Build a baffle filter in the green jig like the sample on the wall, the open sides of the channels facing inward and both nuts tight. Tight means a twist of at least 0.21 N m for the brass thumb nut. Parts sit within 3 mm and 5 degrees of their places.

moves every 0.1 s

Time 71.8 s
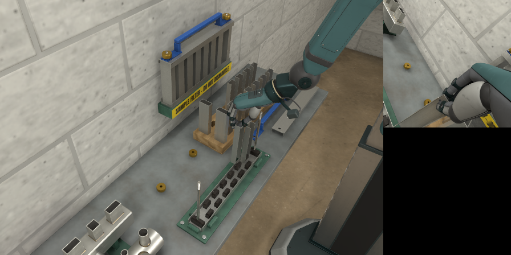C542 R540658431485599507403484517000t518546622i520560626m504552624e611530418

R511505498
R507504499
hold
R501500500
hold
hold
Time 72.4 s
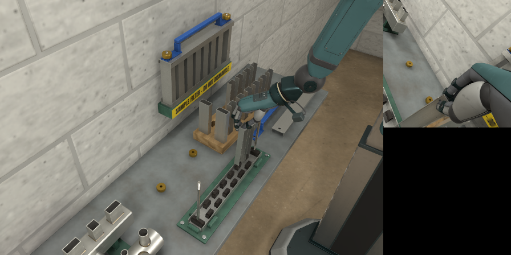C542 R543660430484598508403483517000t518546622i520560626m504552624e610530418

hold
R501500501499501499500
R502502501
R501504500
R500505500
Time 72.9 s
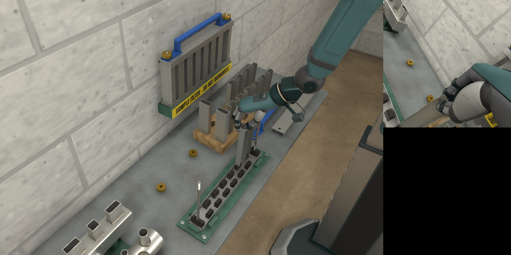C542 R543661431485599507403484518000t518546622i520560626m504552624e610531418

R500506500
R501506500
R500505500
R500506500
R501508500
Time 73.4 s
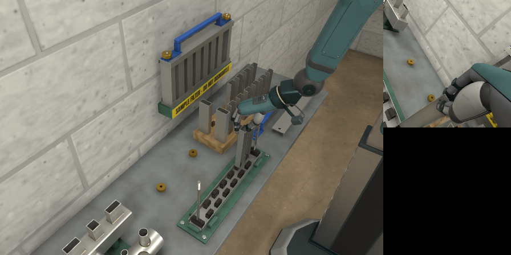C542 R543663431485599508403484518000t518546622i520560626m504553624e608532419

R500499500500500500500t499508497i500496499
Rt498508497i499497499
Rt498510496i499499499
Rt498512495i499500499
Rt499513494
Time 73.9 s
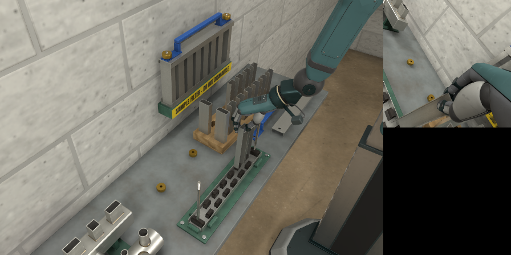C542 R543663431485599508403484518000t518548622i519563626m504553625e608532419

Rt498512494
R501499500
R501495500
R501491500
hold
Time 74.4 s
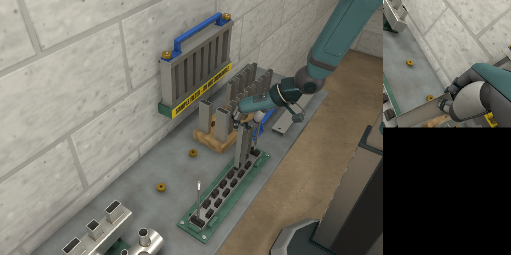C542 R543660431485599508403484518000t519550621i519564626m504554625e610531419

R500497500
hold
hold
R500500499502498500500
R500500499503496500500
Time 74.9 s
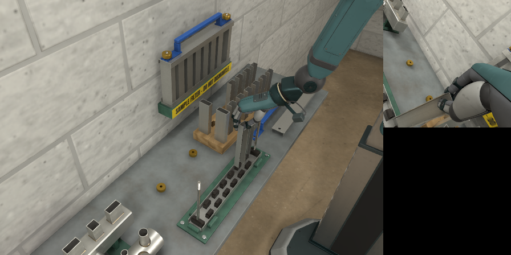C542 R543660431485598509403483516000t519550621i519564626m504554625e610530418

R500501498504496500500
R500502498504496500500
R500502499504496500500
R500501499504496500500
R500501499504496500500
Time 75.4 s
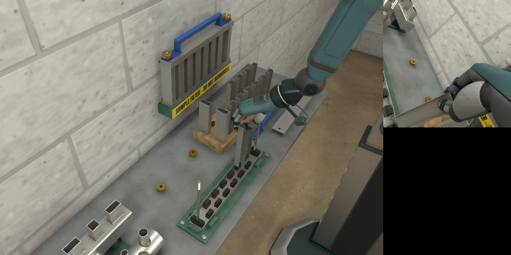C542 R543661431484598514402483508000t519550621i519564626m504554625e609531418

R500501498504496499500
R500501498504496499500
R500501499503496500500
R500501499502498500500
hold
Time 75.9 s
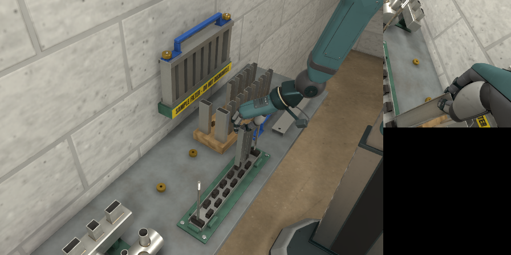C542 R543662430484597519401483500000t519550621i519564626m504554625e608532418

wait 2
R500500501
R500501502
R500502502
R500502502
hold
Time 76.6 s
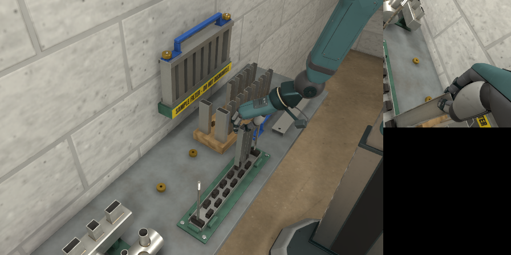C542 R543663431484597519401483501000t519550621i519564626m504554625e607532418

hold
hold
R500501500
R500503500
R500504500
R500504500
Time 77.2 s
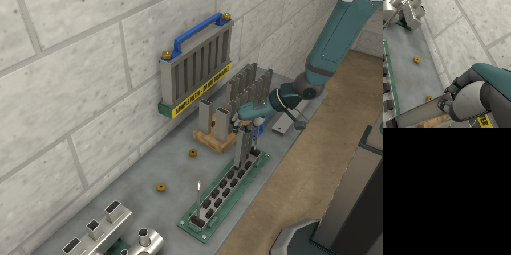C542 R543664431484597519401483501000t519550621i519564626m504554625e606533418

R500504500
R501505500
R501505500
R500505500
R500504500
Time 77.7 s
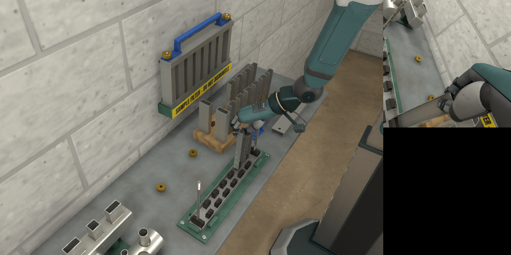C542 R543667431484597519401483501000t519550621i519564626m504554625e604535419

R500504500
R500505500
R500505500
R500503500
hold
hold
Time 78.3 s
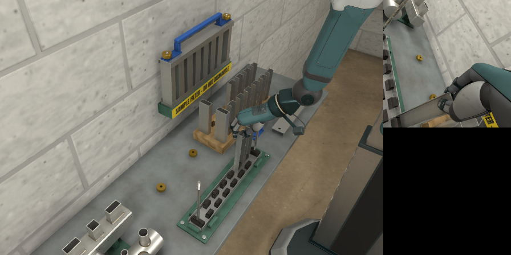C542 R543669431484597519401483501000t519550621i519564626m504554625e602537419

Rt495483505i499505500m500505500
Rt494481506i499504500
Rt494481505i499504500
R500501500t498491502i500505500m500504500
Rt501502499i500503500m500501500
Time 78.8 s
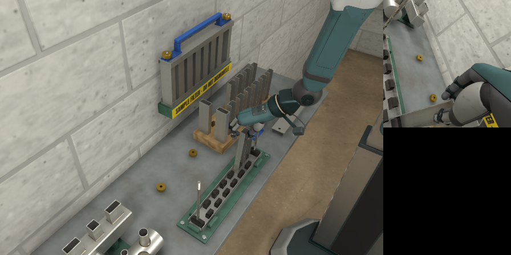C542 R543669431484597519401483501019t513531626i518570626m504559624e602537419

Rt503508498
hold
Rt502505499
hold
Rt500501500
